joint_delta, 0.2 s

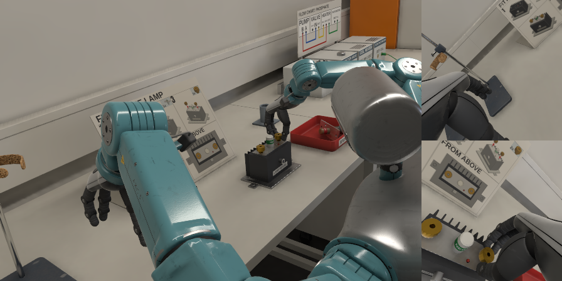R joints 150 55 -111 109 84 -81 66, 573 -287 108, -1 0 -100, 97 -25 -1, 25, tips 16 26 124, 24 66 125, 6 66 125. L joints 38 119 17 107 117 -81 23, 429 398 232, 0 0 -100, -100 0 0, 96, tips 15 12 123, 21 -106 124, 4 -106 125. Torso joints 140. Base. Camera -79 705 603, 63 -67 -39, -75 -65 -10

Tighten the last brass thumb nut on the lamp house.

R453567554466594605156499t500501500i500500500m500500500 B500500500
